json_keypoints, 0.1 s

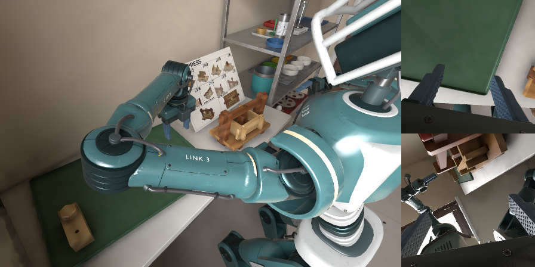R 307 -315 976, 15 94 -32, -20 -29 -94, 110. L 413 248 1006, 12 -4 -99, 9 -99 5, 65. Base. Camera -54 525 1448, 59 -48 -64, -61 -79 3
{"right": {"points": [288.9, -427.4, 1013.8, 319.7, -296.5, 1036.8, 294.1, -333.6, 914.9]}, "left": {"points": [398.6, 252.7, 1124.9, 416.4, 205.3, 1008.0, 409.0, 290.1, 1003.6]}, "base": [0.0, 0.0, 0.000]}

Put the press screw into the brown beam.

{"right": {"points": [288.9, -427.5, 1013.8, 319.7, -296.5, 1036.6, 294.1, -333.7, 914.7]}, "left": {"points": [400.4, 302.0, 1118.6, 422.3, 257.9, 1001.1, 401.7, 340.6, 997.2]}, "base": [-0.2, 0.1, 0.000]}
